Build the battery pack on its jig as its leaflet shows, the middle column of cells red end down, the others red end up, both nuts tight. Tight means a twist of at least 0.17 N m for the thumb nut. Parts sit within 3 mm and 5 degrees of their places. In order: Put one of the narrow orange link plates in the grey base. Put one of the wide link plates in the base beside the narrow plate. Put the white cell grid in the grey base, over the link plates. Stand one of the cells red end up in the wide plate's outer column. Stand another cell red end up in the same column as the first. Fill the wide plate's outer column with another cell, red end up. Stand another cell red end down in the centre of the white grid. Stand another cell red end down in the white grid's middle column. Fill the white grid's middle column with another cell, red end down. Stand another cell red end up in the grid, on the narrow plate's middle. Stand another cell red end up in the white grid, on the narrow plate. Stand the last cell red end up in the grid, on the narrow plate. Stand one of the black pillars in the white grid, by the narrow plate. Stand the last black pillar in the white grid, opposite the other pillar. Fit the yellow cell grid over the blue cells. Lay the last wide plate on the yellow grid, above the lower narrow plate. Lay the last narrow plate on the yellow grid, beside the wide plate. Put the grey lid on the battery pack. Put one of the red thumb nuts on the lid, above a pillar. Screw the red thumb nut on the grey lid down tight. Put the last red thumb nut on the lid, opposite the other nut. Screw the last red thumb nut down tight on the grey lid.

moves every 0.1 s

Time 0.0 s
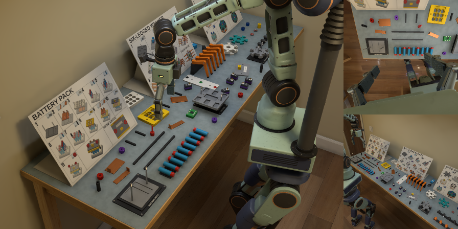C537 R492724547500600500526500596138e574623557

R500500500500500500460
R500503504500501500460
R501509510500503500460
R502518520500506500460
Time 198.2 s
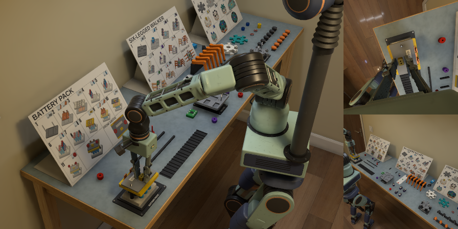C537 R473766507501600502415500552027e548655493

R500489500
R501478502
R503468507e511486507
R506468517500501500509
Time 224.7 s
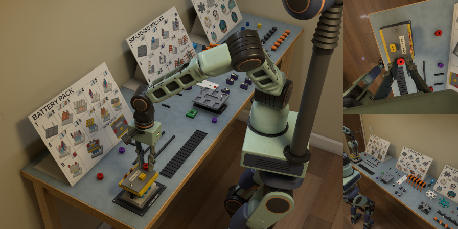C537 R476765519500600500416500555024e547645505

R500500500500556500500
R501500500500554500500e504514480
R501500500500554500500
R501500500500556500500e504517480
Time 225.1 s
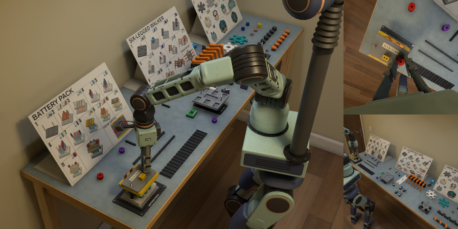C537 R476765519500600500484500599024e548651497

R501500499500555500500
R501500499500555500500e503519482
R501500499500554499500
R501500499500556499500e502519484
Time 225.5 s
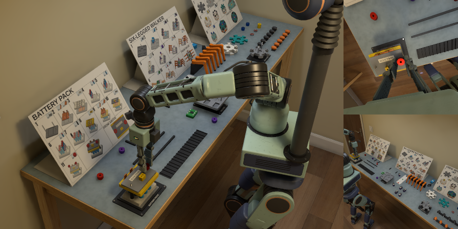C537 R476765519500600500562500579024e550659489

R501500499500555500500
R501500498500555500500e502519485
R501500498499555500500
R500500498499556500500e500519488
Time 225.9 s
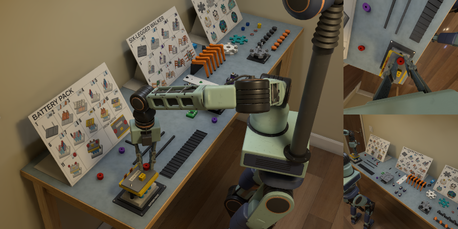C537 R476765519500600500600500506023e551667483

R500500500500555500500
R500500500500555500500e501518490
R501500500500555500500
R501500500500556499500e500518491
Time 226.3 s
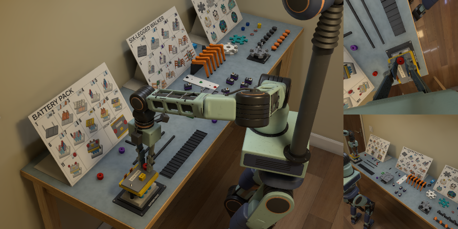C537 R475765519500600500572500431023e551674479

R501500500500555499500
R502500500500555499500e500516493
R502500499500555500500
R502500499500555499500e500515494
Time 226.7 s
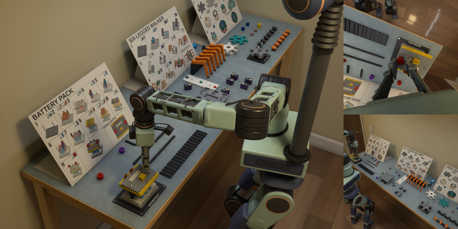C537 R475765519499600500498500400023e551681475

R502500499499552499500
R501500499499533499500
hold
hold
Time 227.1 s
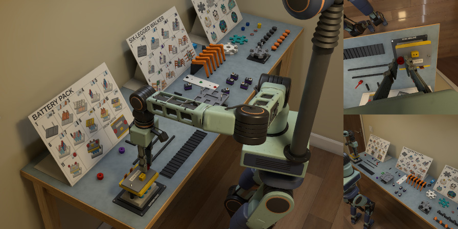C537 R475765519500600500459500409023e550685474

hold
R502500498500496500510
R502500498500489500506e501500500
R501500499500471499500
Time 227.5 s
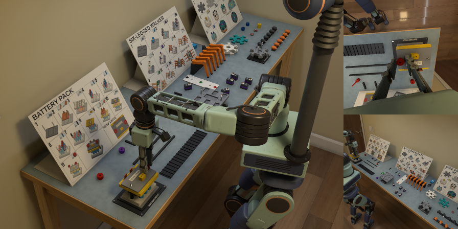C537 R476765519500600500471500404029e551684474

R499500501500454499500e498489505
R499500501500446500500
R500500500500444500500e501485505
R500500500500444500500
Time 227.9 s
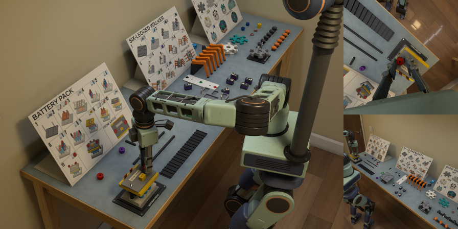C537 R476765519500600500549500413029e551679477

R500500500500445500500e500485507
R500500500500446500500
R500500500500445500500e500484508
R500499501500445500500
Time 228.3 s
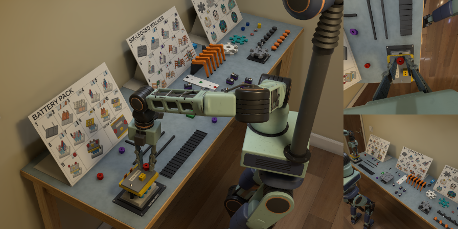C537 R476766519500600500597500477029e551672480

R500500501500445500500e500483509
R500500500500445500500
R500500500500444500500e500483511
R500499500500444500500
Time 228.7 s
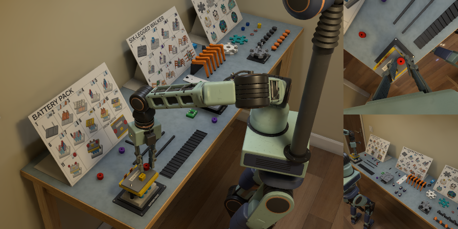C537 R476766519500600500582500557029e550664485

R500500500500445500500e499483514
R500500500500445500500
R500500500500445500500e498483515
R500499500500445500500
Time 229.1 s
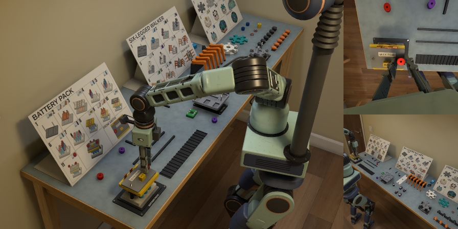C537 R476766519500600500514500599029e549656491

R500500500500445500500e497484517
R500500501500445500500
R500500500500445500500e497485518
R500499500500444500500
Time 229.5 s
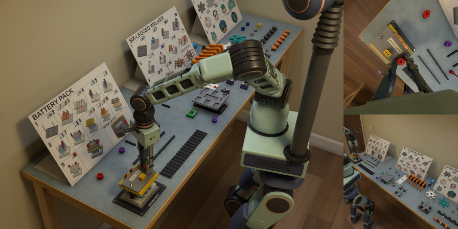C537 R476766519500600500435500576029e548649499

R500500500500445500500e496487518
R500500500500445500500
R500500500500445500500
R500500500500445500500e497490518
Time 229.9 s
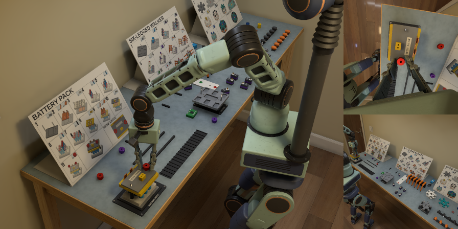C537 R476766519501600500400501503029e546644508

R500500500500445500500
R500500500500445501500
R500499501500445500500e496492517
R500500501500445500500
